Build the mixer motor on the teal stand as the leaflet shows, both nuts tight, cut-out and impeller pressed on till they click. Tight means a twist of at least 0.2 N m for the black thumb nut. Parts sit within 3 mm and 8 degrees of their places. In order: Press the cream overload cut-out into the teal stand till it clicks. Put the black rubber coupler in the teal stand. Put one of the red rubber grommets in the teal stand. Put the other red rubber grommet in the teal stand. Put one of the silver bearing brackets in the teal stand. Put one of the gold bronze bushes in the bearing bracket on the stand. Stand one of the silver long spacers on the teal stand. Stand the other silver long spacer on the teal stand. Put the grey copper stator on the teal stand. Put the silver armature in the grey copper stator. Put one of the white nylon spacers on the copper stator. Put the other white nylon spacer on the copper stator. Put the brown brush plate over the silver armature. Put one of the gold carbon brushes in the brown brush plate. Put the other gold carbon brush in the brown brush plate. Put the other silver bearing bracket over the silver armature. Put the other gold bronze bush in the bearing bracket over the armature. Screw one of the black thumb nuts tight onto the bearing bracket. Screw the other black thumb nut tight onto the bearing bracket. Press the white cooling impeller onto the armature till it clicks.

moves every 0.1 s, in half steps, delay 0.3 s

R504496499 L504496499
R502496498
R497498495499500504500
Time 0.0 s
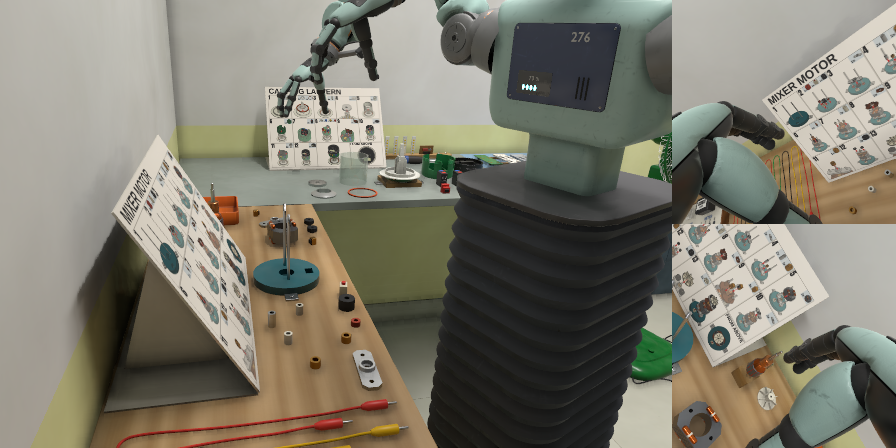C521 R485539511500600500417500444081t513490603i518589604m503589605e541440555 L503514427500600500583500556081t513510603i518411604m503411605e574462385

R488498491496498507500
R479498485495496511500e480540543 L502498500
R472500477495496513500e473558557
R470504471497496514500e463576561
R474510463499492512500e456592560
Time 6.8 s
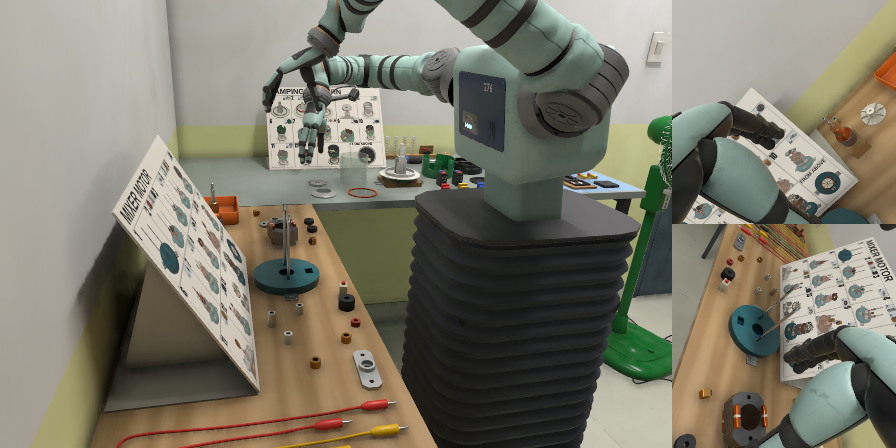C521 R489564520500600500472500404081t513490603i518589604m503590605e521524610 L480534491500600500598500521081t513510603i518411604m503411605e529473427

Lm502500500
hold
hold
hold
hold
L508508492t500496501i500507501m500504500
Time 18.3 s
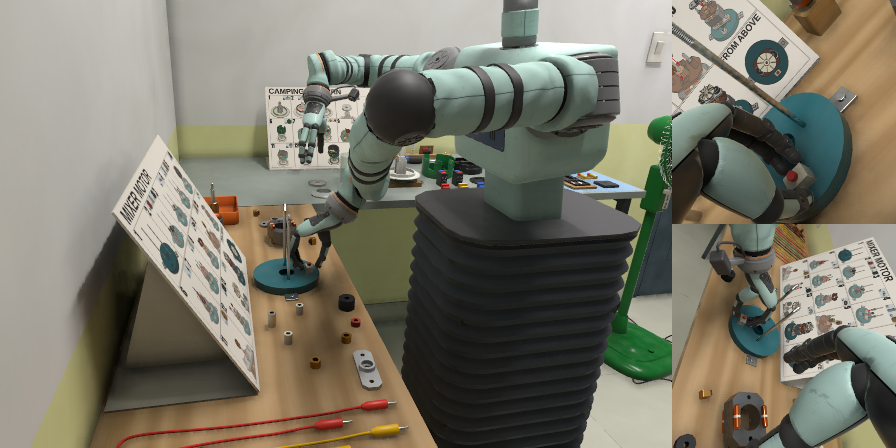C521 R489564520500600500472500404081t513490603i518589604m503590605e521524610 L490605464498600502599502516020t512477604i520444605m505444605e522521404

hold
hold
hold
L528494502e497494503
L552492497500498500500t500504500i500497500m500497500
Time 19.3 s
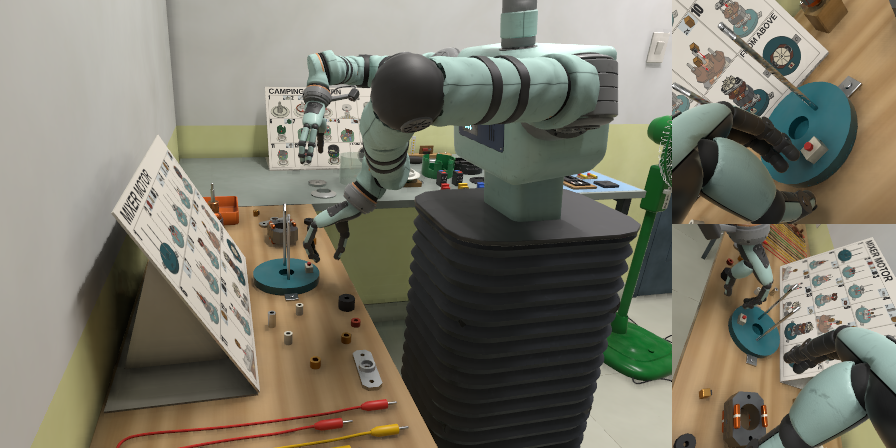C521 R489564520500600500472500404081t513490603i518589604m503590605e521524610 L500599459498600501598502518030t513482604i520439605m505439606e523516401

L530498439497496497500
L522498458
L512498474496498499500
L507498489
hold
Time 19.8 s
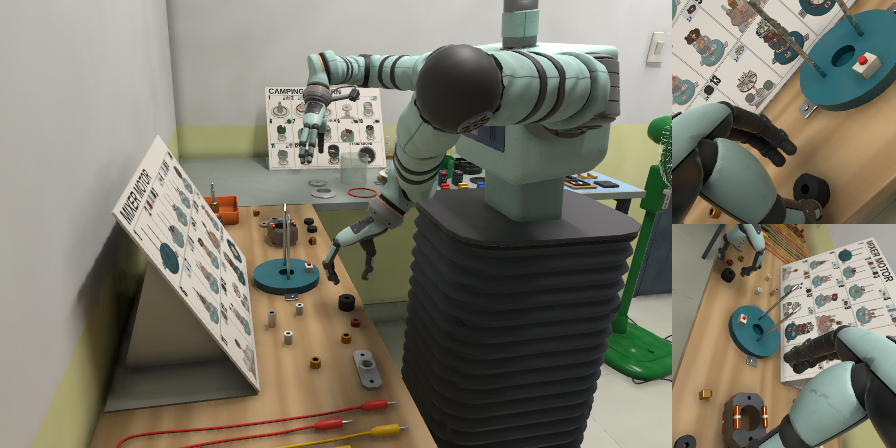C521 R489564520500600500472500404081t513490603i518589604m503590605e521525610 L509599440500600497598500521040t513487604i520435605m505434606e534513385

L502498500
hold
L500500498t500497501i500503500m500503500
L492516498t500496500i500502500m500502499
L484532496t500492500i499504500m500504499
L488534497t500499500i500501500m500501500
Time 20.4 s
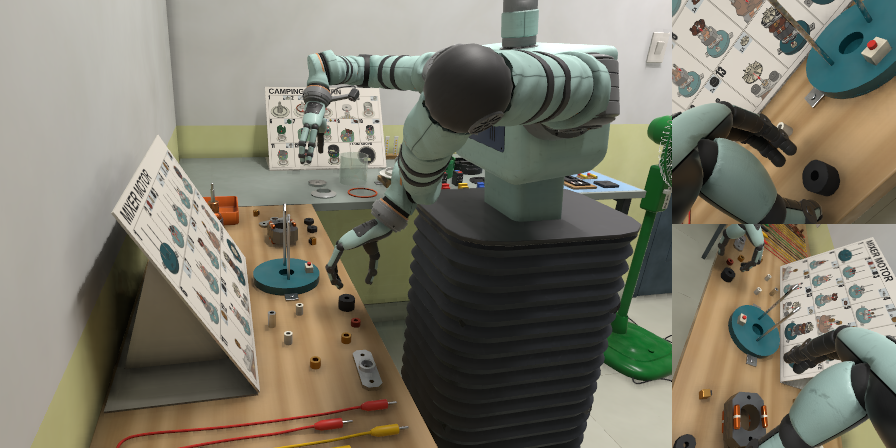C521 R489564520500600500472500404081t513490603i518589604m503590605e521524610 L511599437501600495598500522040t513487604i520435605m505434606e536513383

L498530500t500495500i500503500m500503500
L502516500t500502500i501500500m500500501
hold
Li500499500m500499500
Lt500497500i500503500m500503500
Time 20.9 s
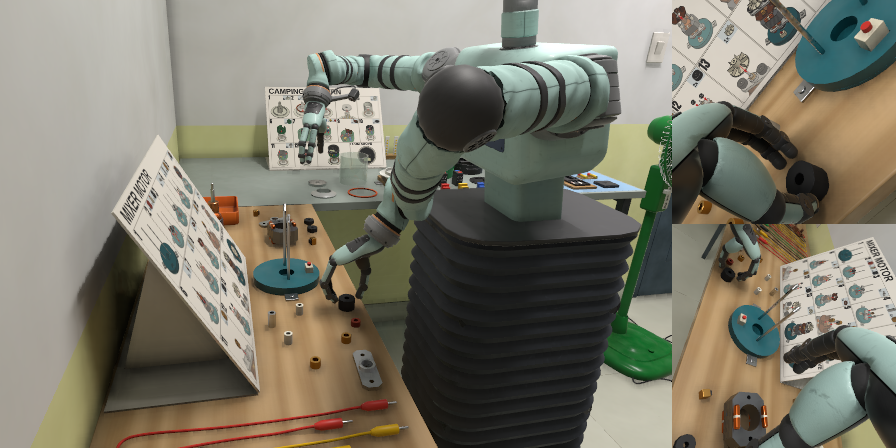C521 R489564520500600500472500404081t513490603i518589604m503590605e521524610 L508607436501600495598500522032t513482604i520438605m505438605e535519384

L500498498t500495500i500505500m500506500
Li500505500
Lt500496500i500505500m500506500
Lt500501500i499501500m500501500
Lt500495499i499502499m500503499
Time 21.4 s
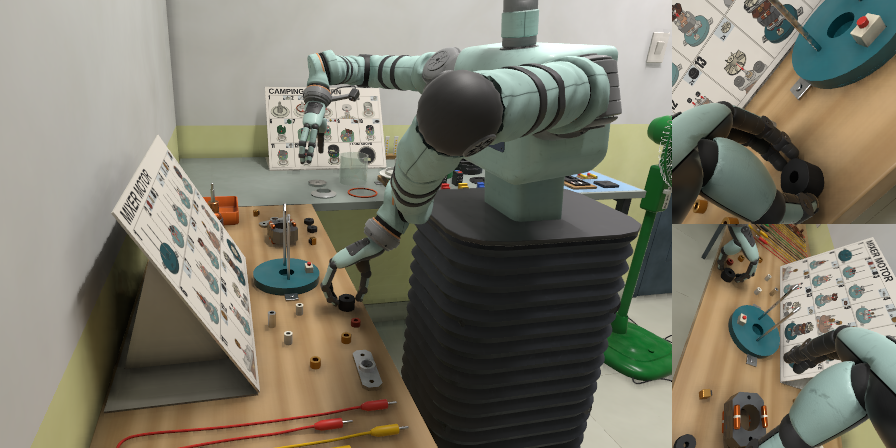C521 R489564520500600500472500404081t513490603i518589604m503590605e521524610 L508608436501600495598500522028t513481604i520440605m505440606e535519384

Lt501489498i499504499m500504498
Lt501485496i499506498m500506497
hold
Lt501486496i499508498m500507497
hold
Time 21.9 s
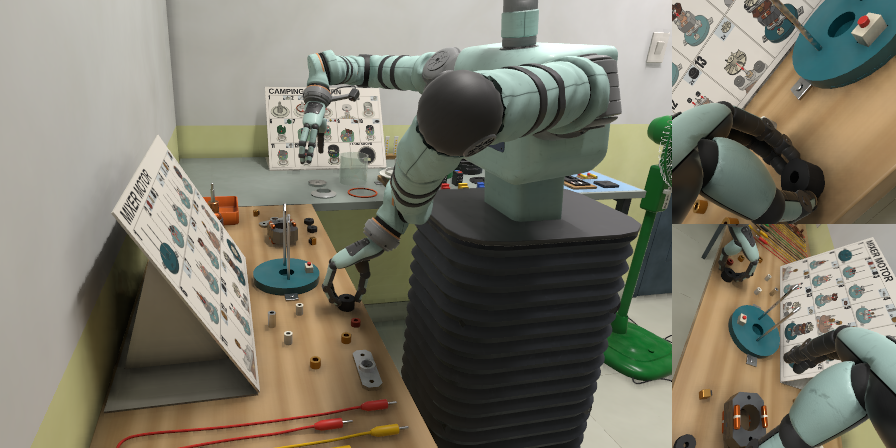C521 R489564520500600500472500404081t513490603i518589604m503590605e521524610 L508608436501600495598500522023t513479604i520443605m505444606e535519384

Lt501487497m499507498
hold
L502494500
L502482500e498482502
L500468508e495472505
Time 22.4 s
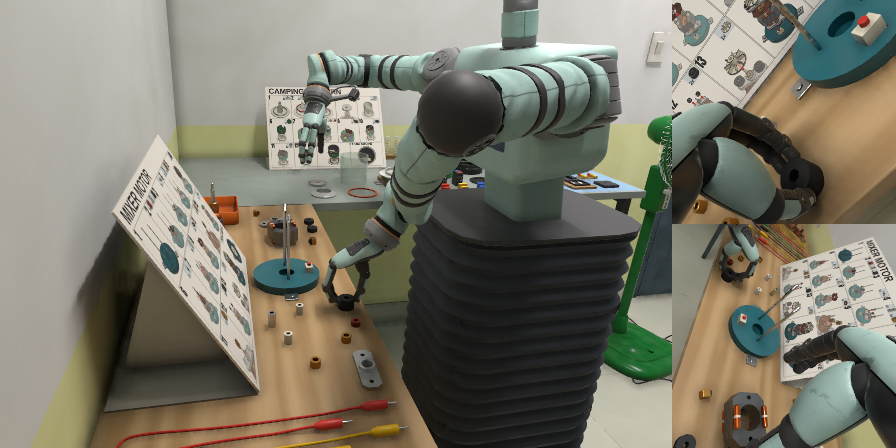C521 R489564520500600500472500404081t513490603i518589604m503590605e521524610 L508608436501600495598500522022t513478604i520443605m506444605e535519384

L490462535e481478522
L478462563e460480548
L471466582502500498500e452484567
L467470589e454490574
L461474579e462490569
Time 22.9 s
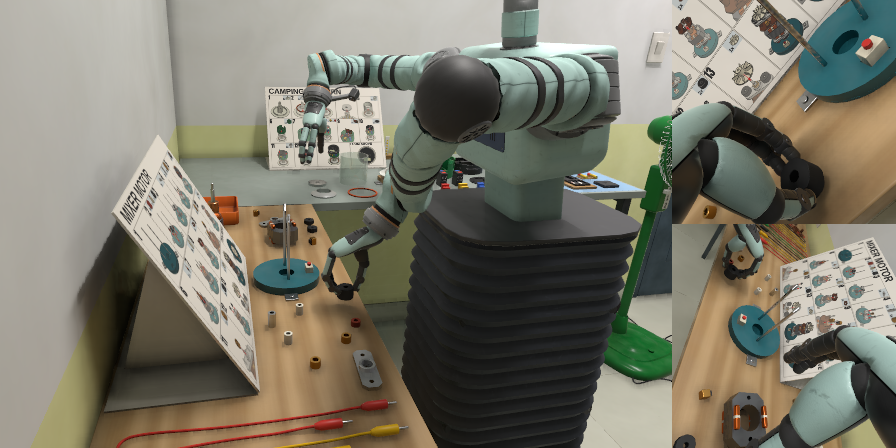C521 R489564520500600500472500404081t513490603i518589604m503590605e521524610 L507602439501600496598500522022t513478604i520443605m505445605e533515386

L455480562
L445490535
L434498510
L434508493
L442514485t500486496
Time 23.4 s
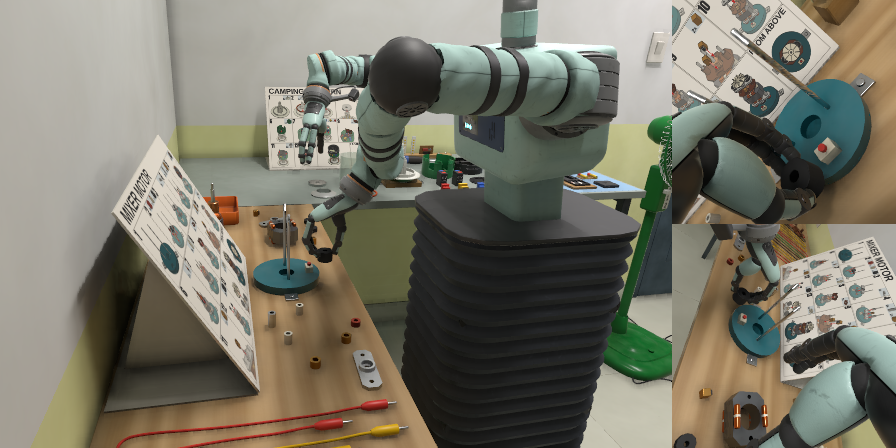C521 R489565520500600500472500404081t513490603i518589604m503590605e521525610 L496596461502600496597499522022t513478604i520443605m505445605e522512404

L464520488
L483526494
L497522495
L502512498
L502506498
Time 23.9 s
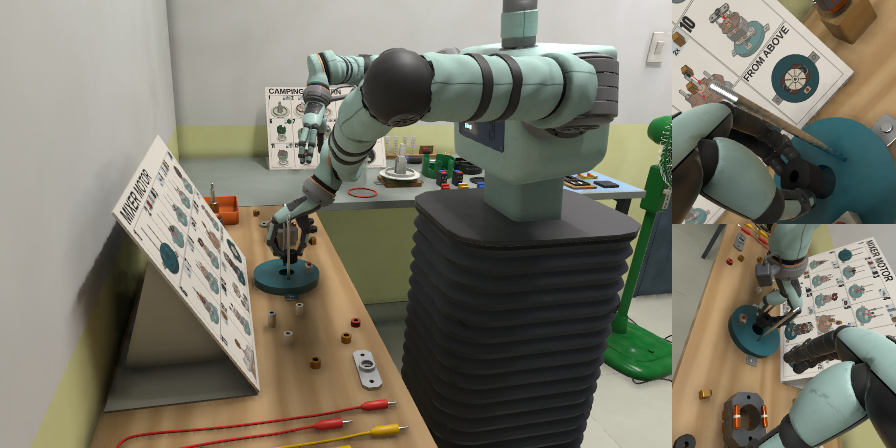C521 R489564520500600500472500404081t513490603i518589604m503590605e521524610 L480599461502600496598499522022t512478604i520443605m505445605e521516406

hold
hold
hold
L502498498
L502500498
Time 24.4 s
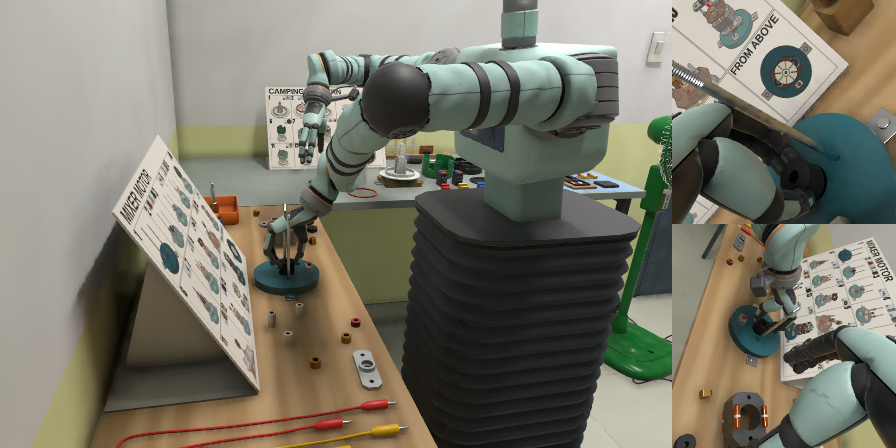C521 R489564520500600500472500404081t513490603i518589604m503590605e521524610 L479603461502600497598499522022t512478604i520443605m505444605e521519406

L502502498
hold
L502502498
L502504498
Le499498504
hold
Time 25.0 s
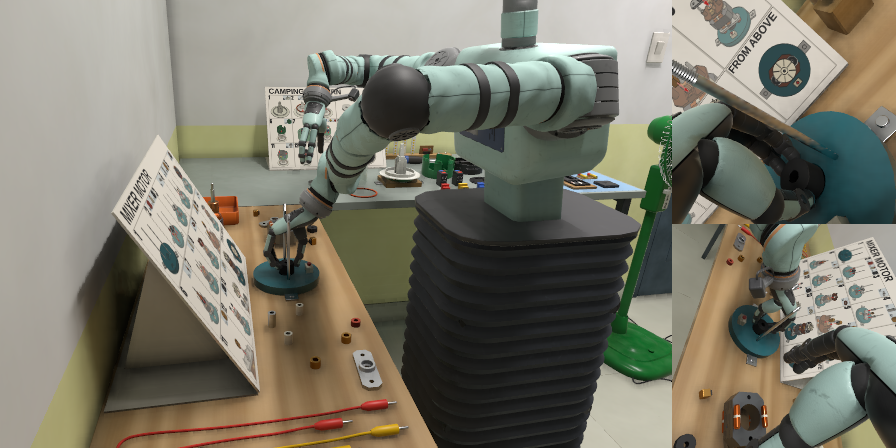C521 R489564520500600500472500404081t513490603i518589604m503590605e521524610 L479604461502600497598499522022t512478604i520443605m505444605e521520406

hold
L502498498
hold
L502500498
L502502498
L502504500
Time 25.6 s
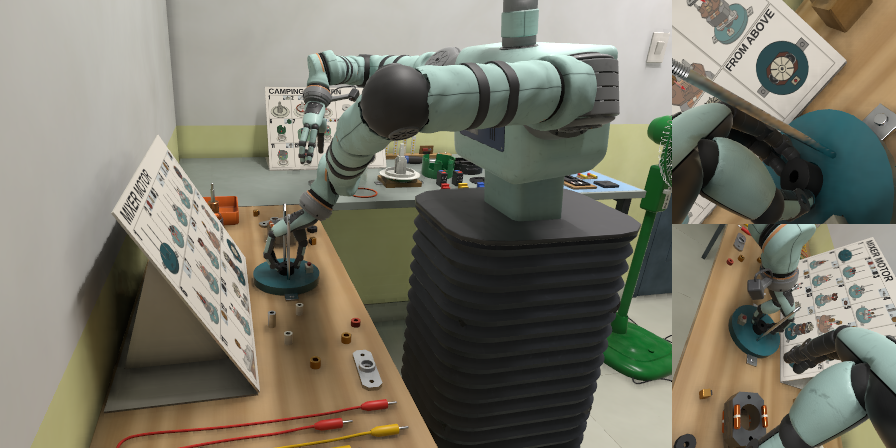C521 R489564520500600500472500404081t513490603i518589604m503590605e521524610 L479605461502600497598499522022t512478604i520443605m505444605e520520407

L502504500t501490498i500505499m500504499
L502502498t500496500i500502500m500501500
Lt500501500i500499500m500499500
Lt500501500
Lt500501500i500498500m500498500
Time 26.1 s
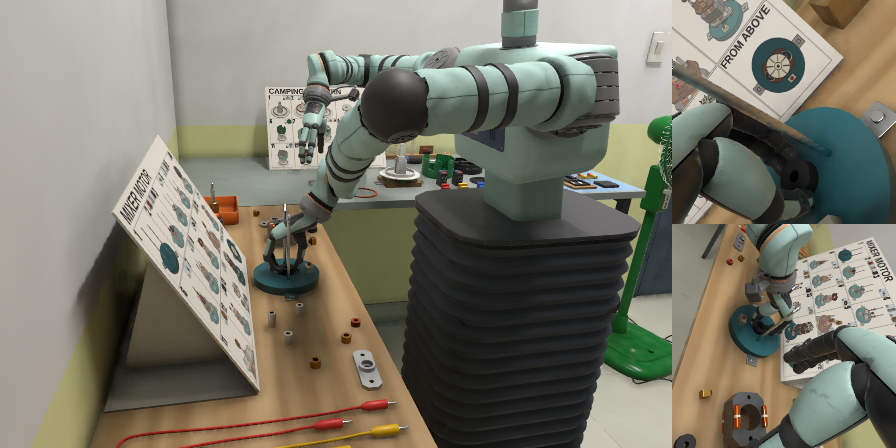C521 R489564520500600500472500404081t513490603i518589604m503590605e521524610 L479606461502600497598499522022t512478604i520443605m505444605e520521407

Lt500502500i500497500m500498500
Lt500503500i500495500m500496500
hold
Li500496500m500498500
hold
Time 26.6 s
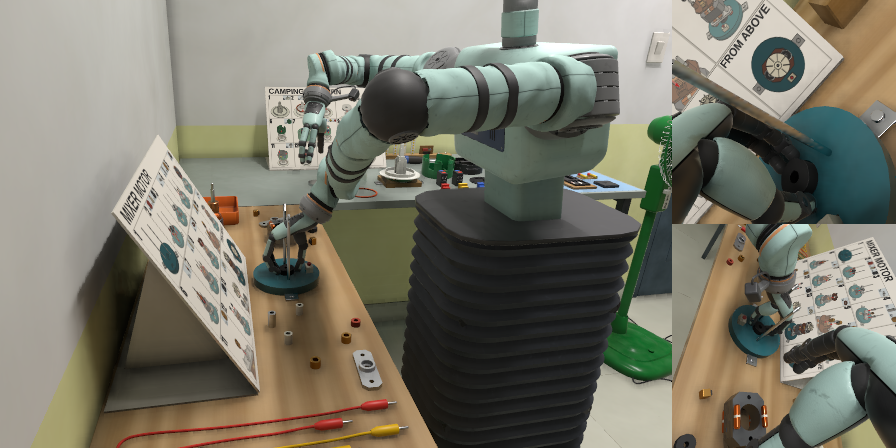C521 R489564520500600500472500404081t513490603i518589604m503590605e521524610 L479606461502600497598499522026t512481605i520442605m505442606e520521407

L502496498i499498500
L502486498
L502476498i500501500m500499500
L502472498t501500500
L502474498
L502484498
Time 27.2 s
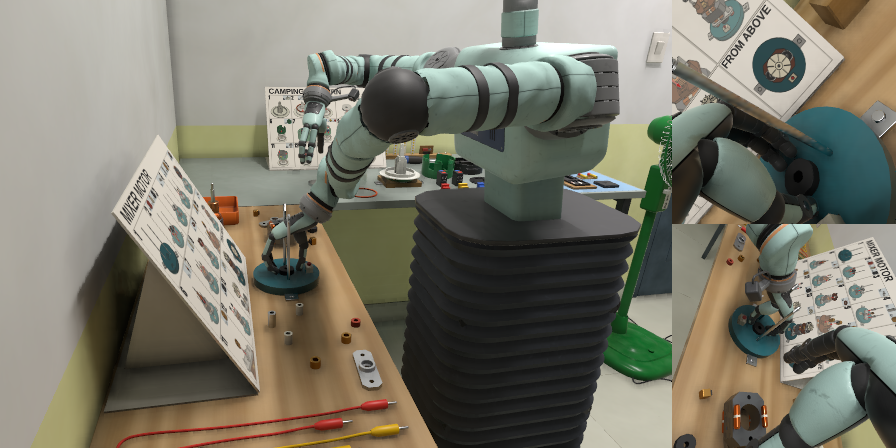C521 R489564520500600500472500404081t513490603i518589604m503590605e521524610 L479605461502600497598499522033t512483605i519436605m505439606e520520407

hold
hold
L502468500
L502444500
L502458498m501500500
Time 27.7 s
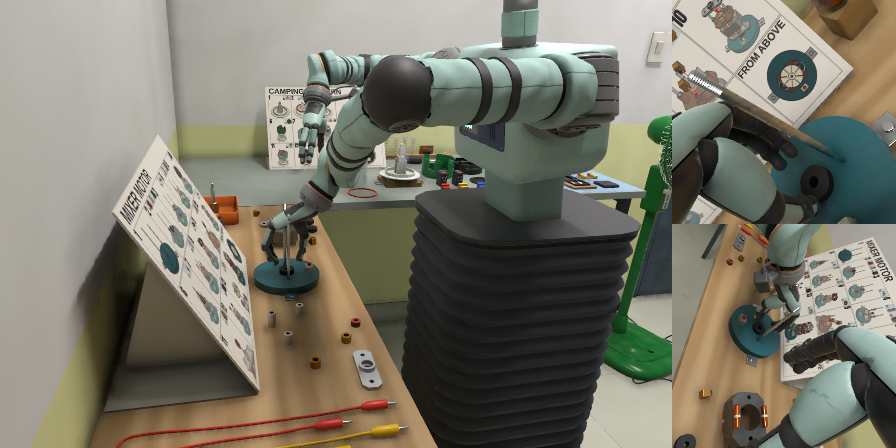C521 R489564520500600500472500404081t513490603i518589604m503590605e521524610 L479601461502600497598499522033t512483605i520438605m505438606e521517406

hold
L502496498
hold
hold
Lt500503500i499496501m499503498
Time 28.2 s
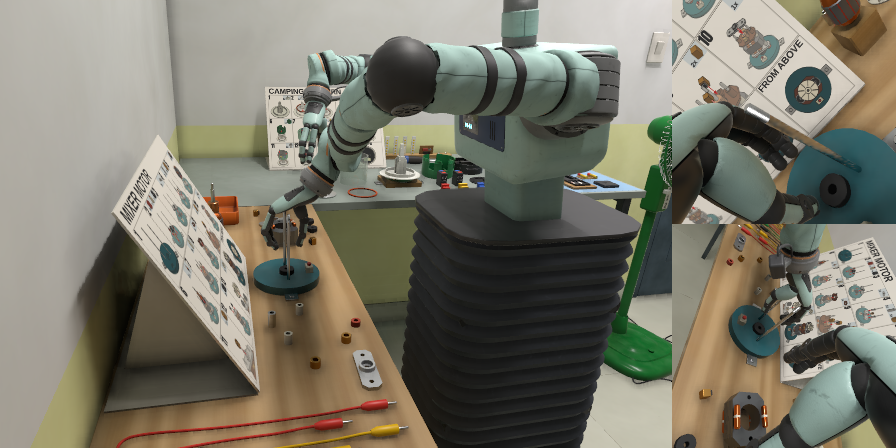C521 R489564520500600500472500404081t513490603i518589604m503590605e521524610 L479593461501600497598499522033t512483605i520438605m505438606e521512405

Lt500511501i498487502m499515489
Lt500520500i496479500m499523474
Lt500523499i495478498m500521466
Lt501518498i495485497m501511471
hold
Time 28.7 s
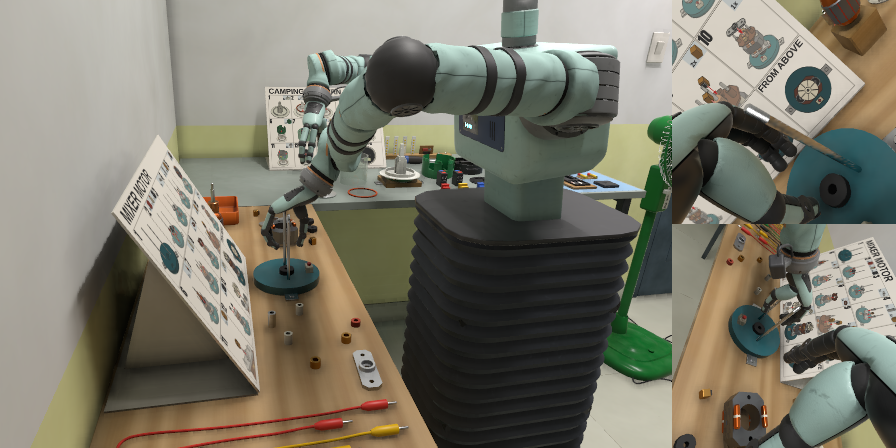C521 R489564520500600500472500404081t513490603i518589604m503590605e521524610 L479593461502600497598499522036t512486605i519433606m505443603e521512405

Lt500504499m500502493
Lm500500496
L506494499
L526482504m500499498
L549470509e502472500
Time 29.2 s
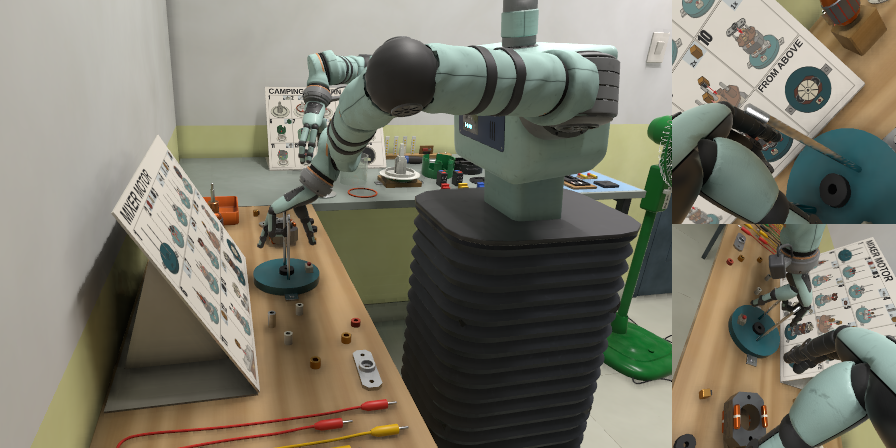C521 R489564520500600500472500404081t513490603i518589604m503590605e521524610 L479593461502600497598499522059t513509604i513411604m505464566e521512405

L571474512e502470502
L585484507502502500500t500498501i500503501e504482499
L573500478508508500500t500492501i499508501
L556514443516514500500t500488501i499511501
L545524420521518499500t500488501i500512501
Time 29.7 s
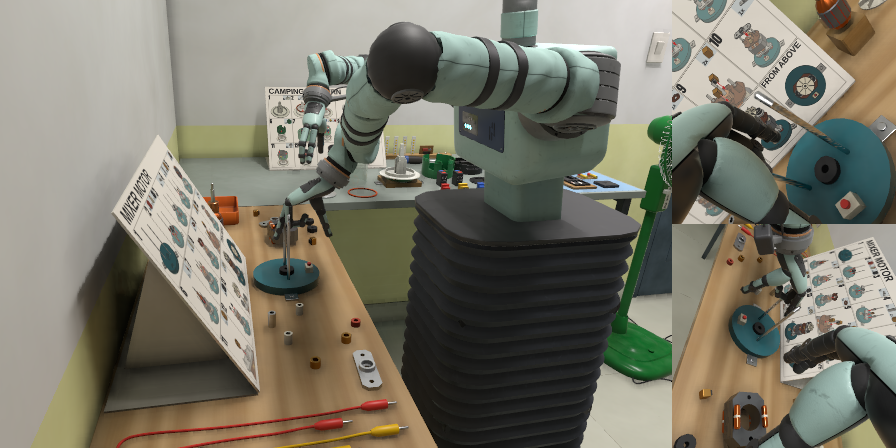C521 R489564520500600500472500404081t513490603i518589604m503590605e521524610 L489589463501600497598500522061t513510603i513411604m505463563e522507405

L539526410522520501500i500512500
L537526408522520501500t500494499i500512500e608512393
L537526410522520501500t500497498i500511500
L537526412524520501500t500493499i500510500
L534526413522518501500t500490500i500505500
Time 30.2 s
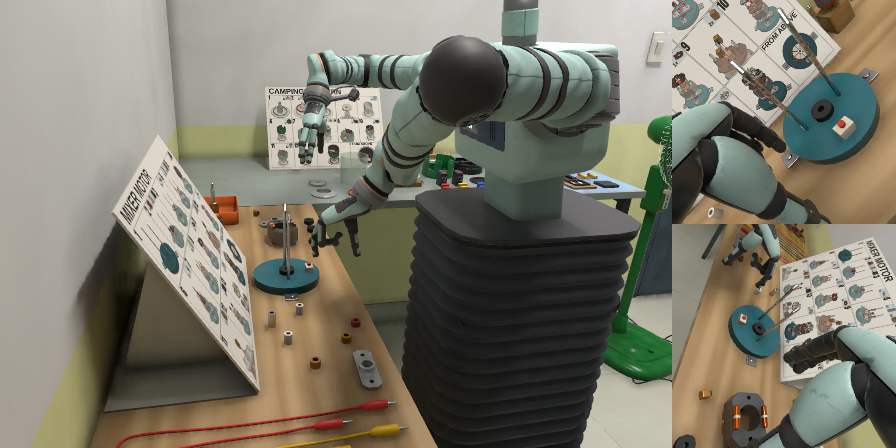C521 R489564520500600500472500404081t513490603i518589604m503590605e521524610 L503592450501600509599498510042t513498606i513424605m505463563e538512381

L530522425518516500500t500489500i500504500
L521516443514512501500t500499500i500503500
L511508470508506500500t500497500i501508499m500500499
Lt500498500i500501500m500500499
L502496500502500500500t500496499i500503499
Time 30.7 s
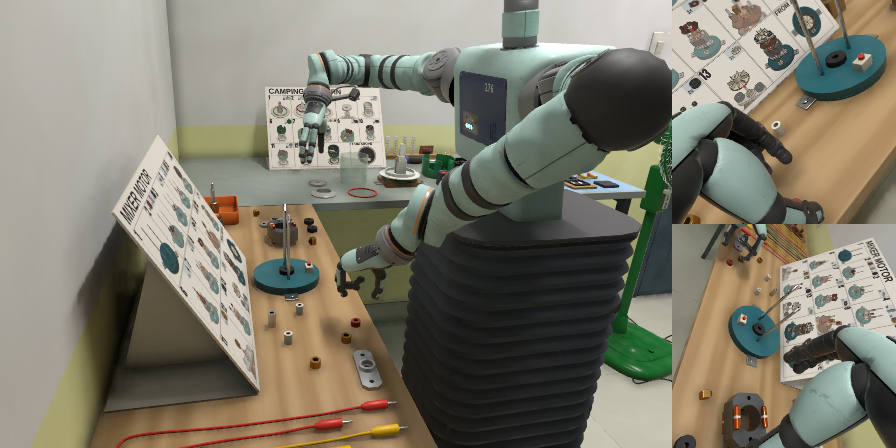C521 R489564520500600500472500404081t513490603i518589604m503590605e521524610 L513601425504595531599499490023t513487605i513438605m505463563e568512363

Lt500491499i500506499m500500498
L502498500500500500500t500498500i500498500m500500501
L500502502t500499501i500500501m500500501
L491516504t500501500
L485530505t500496499i500505499m500500499
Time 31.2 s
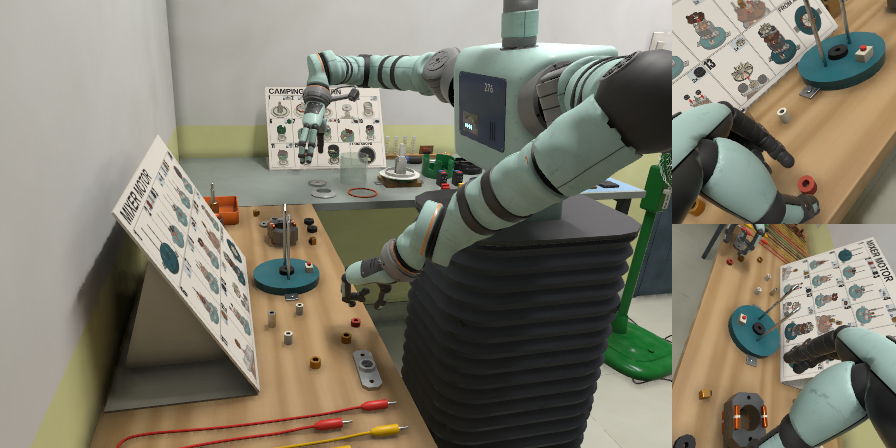C521 R489564520500600500472500404081t513490603i518589604m503590605e521525610 L514602421504594534599500487016t513482604i513444605m505463561e572512361

L489534504t500497500i500501500m500500501
L498530502
L502516500m500500501e491512502
hold
hold
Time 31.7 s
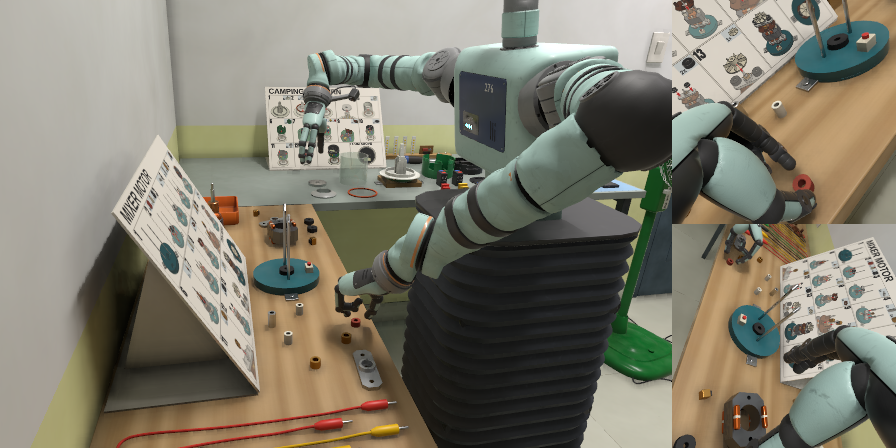C521 R489564520500600500472500404081t513490603i518589604m503590605e521525610 L512608422505594534599500487011t513478604i513446605m505464562e568518362

Lt500497500i500503500
Lt500495500i500506500
hold
Lt499495500i500506500
Lt500495500i501506500
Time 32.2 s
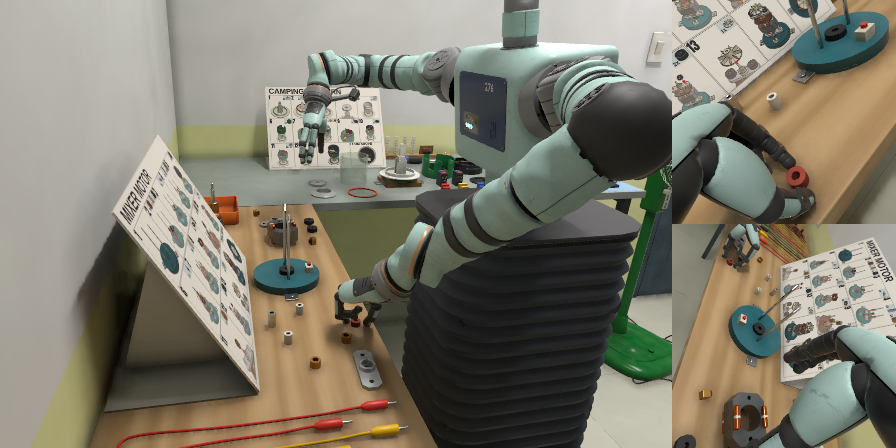C521 R489564520500600500472500404081t513490603i518589604m503590605e521524610 L512610422505594534599500487011t513478605i513444606m505464563e568519362

Lt500496499i501505499m500500499
Lt500493498i501508497m500500497
Lt500493497
Lt500495498i500504498m500500497
Lt500496499i500503499m500500497
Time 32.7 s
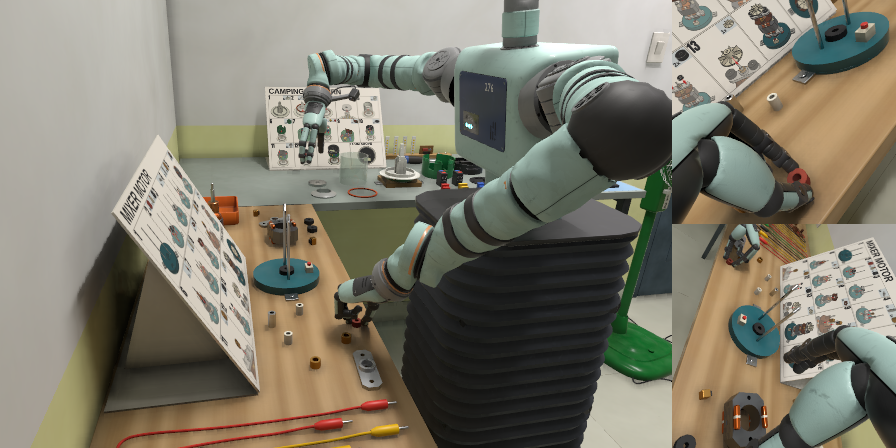C521 R489564520500600500472500404081t513490603i518589604m503590605e521524610 L512610422505594534599500487005t513474605i513450606m505464563e568519362

L502490500
L502478500
L502462500
L502448502
L500440502
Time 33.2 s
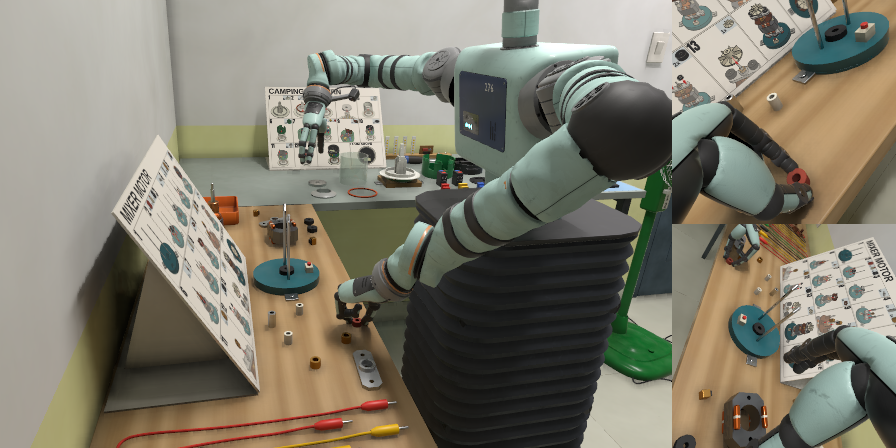C521 R489564520500600500472500404081t513490603i518589604m503590605e521524610 L512610422505594534599500487005t513474605i513450606m505463558e568519362

L497438505
L489440514
L476442525
L460446540
L449450554
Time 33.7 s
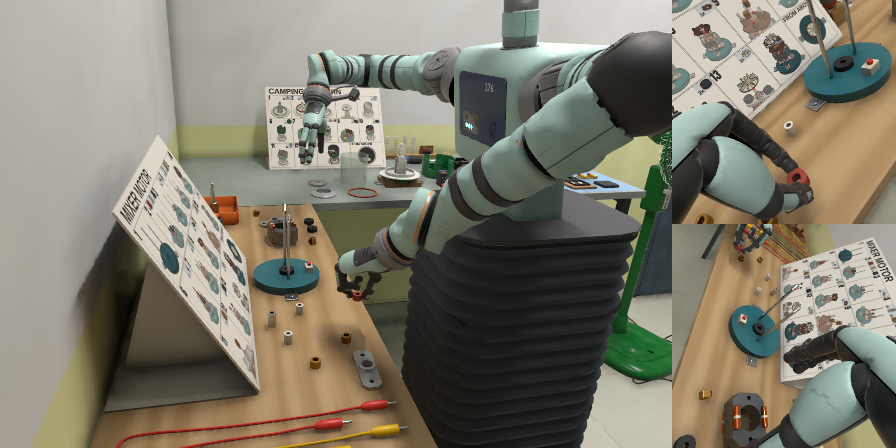C521 R489564520500600500472500404081t513490603i518589604m503590605e521524610 L511598422504594534599500487005t513474605i513450606m505463558e570507363

L441454562e427464543
L438454564e424458554
L436454565e429462558
L436454565e434464563
L441456562
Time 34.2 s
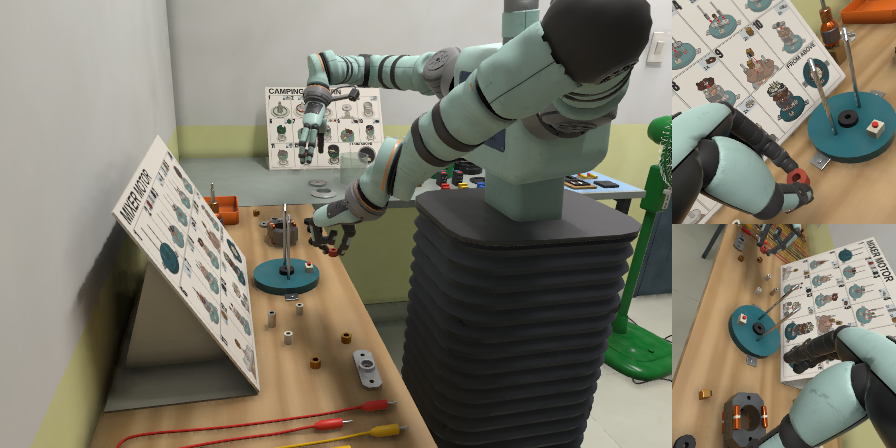C521 R489564519500600501472501404081t513490603i518589604m503590605e521524610 L499582434505594534599500487005t513474605i513450606m505463558e557496370

L449464554500500502500
L468486532t501495498m500500499
L489506512i501505499
Lt500495499
L503500497
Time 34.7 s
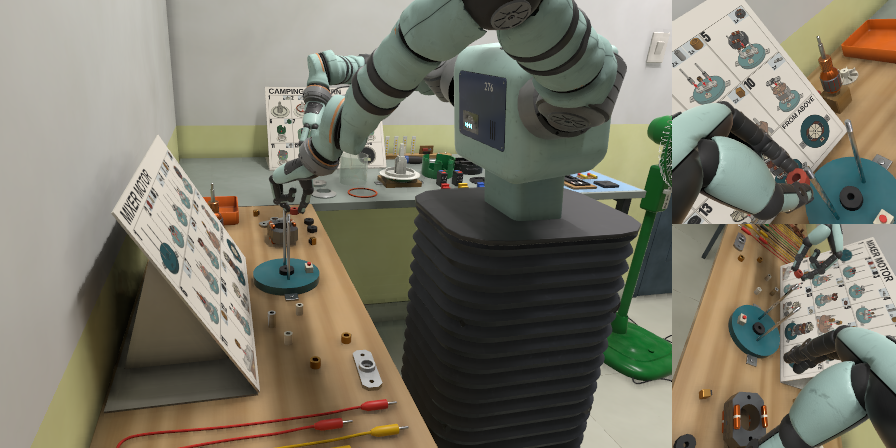C521 R489564520500600500472500404081t513490603i518589604m503590605e521524610 L482571451505594534599499487005t513474605i513450606m505463558e541486388

hold
hold
L502500500
L502502500
hold
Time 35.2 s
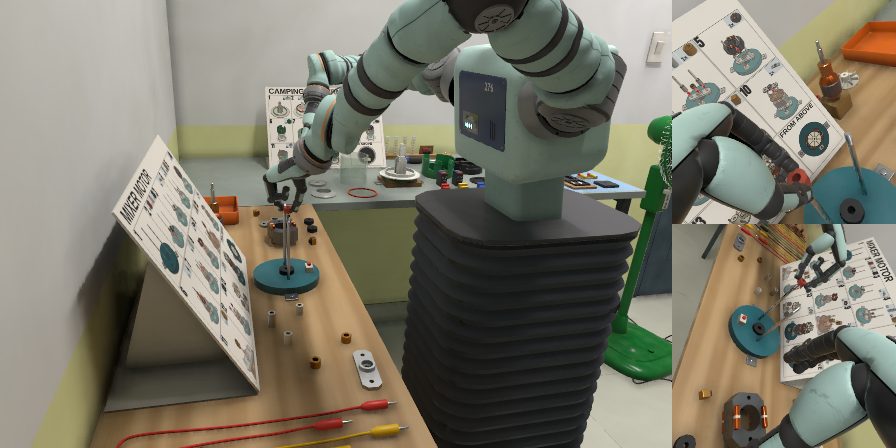C521 R489564520500600500472500404081t513490603i518589604m503590605e521524610 L480573453505594534599500487004t513474605i513450606m505463557e539487389

L502502498
L504504499
L504504501
L502502500
hold
